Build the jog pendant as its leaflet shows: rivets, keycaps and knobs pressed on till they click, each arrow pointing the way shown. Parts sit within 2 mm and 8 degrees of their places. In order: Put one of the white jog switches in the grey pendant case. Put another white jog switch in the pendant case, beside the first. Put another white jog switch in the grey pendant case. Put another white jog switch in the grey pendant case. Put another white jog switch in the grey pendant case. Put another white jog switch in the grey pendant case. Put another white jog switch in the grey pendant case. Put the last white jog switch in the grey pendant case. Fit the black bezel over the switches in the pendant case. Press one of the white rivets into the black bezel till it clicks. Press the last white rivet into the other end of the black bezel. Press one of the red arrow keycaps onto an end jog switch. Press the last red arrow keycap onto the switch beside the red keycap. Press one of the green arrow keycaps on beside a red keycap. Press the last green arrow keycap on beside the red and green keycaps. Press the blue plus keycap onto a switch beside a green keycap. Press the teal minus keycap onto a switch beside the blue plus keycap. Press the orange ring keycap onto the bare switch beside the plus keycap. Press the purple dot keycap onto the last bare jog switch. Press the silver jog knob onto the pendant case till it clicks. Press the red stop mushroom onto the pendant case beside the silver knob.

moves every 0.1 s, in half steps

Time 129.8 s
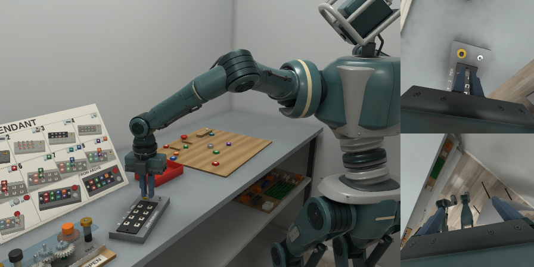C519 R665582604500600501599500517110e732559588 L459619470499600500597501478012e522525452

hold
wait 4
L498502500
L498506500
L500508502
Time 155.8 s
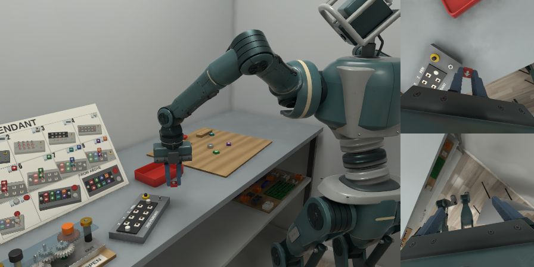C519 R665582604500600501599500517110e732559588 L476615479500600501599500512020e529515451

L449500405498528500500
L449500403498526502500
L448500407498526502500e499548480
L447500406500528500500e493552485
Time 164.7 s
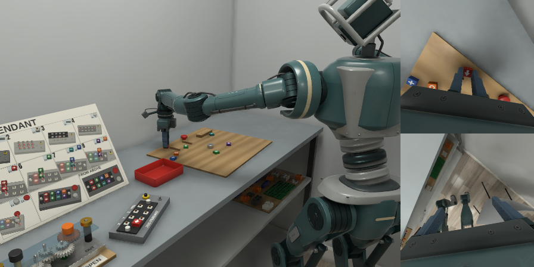C519 R665582604500600501599500517110e732559588 L461627594499600500512500599020e497567528

L500478498
L499454492
L499438482500496500500
L496446452500486500500
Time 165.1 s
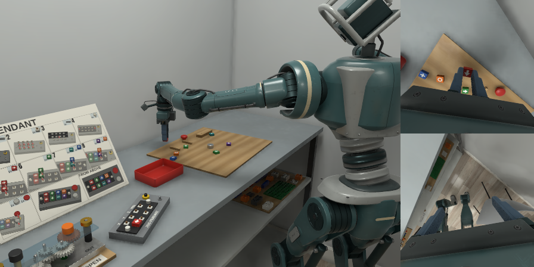C519 R665582604500600501599500517110e732559588 L461619592499600501511499599020e496564525

L493468422500478500500
L491486402500474498500
L492496396500472498500
L494502395500472498500
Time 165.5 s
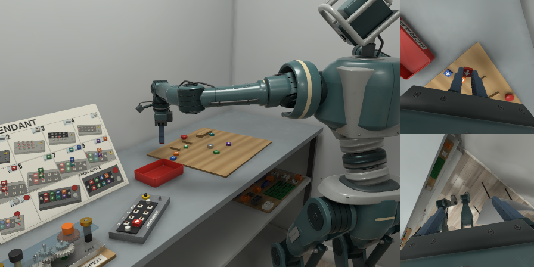C519 R665582604500600501599500517110e731559588 L459614571498600501491499600020e492554506

L494502393498470498500
L492500392498470498500
L492500392500470500500
L492500394500472500500
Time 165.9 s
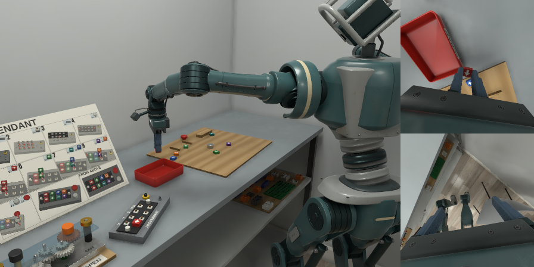C519 R665582604500600501599500517110e732559588 L457614551498600500472499596020e495537490

L492500394500472498500
L492500396500472498500e530450450
L490500394500470500500e530460452
L492500396500470500500e529466456
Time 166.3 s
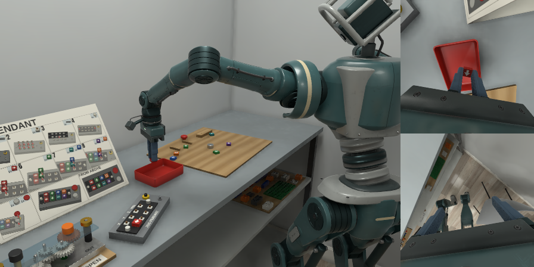C519 R665582604500600501599500517110e732559588 L455614526498600500450499586020e501525479

L492500394500472500500e530470460
L492500396498472500500e528476463
L490500394498470500500
L490500396500470500500
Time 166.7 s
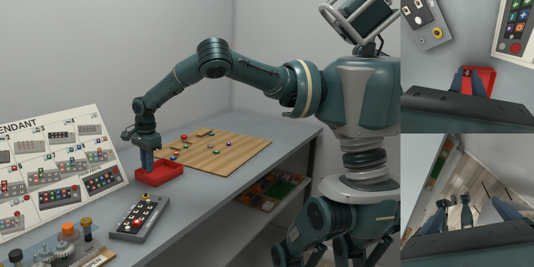C519 R665582604500600501599500517110e732559588 L454614503498600500432499574020e508520471

L490500396500472500500
L490500394498472500500
L492500394498472500500e521504468
L492500396500472500500
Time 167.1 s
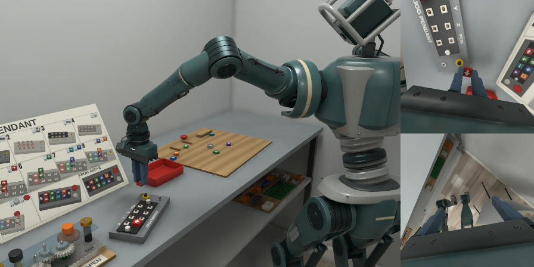C519 R665582604500600501599500517110e732559588 L452614481498600499418499558020e513518465

L492500396500472500500
L490500396500470500500
L490500396498472500500
L490500396498472500500e508526478
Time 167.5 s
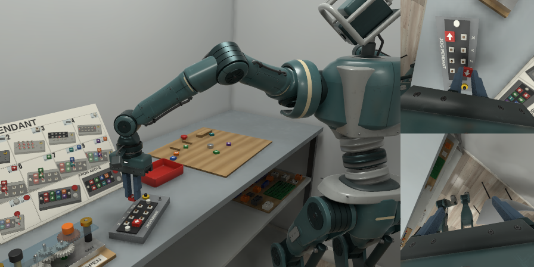C519 R665582604500600501599500517110e732559588 L450614461498600499409499542020e516521459

L491500402500472500500e506532479
L493504422500478500500e502530486
L494510442498484500500
L497516470
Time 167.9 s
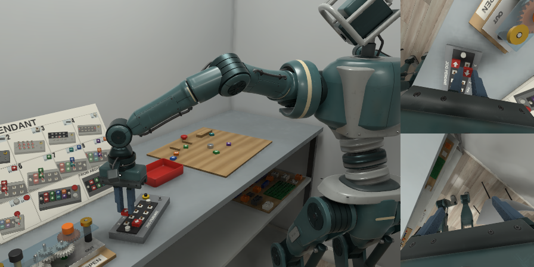C519 R665582604500600501599500517110e732559588 L449616443499600499403499525020e516528456

L498518490
L498516500
L500510500
hold
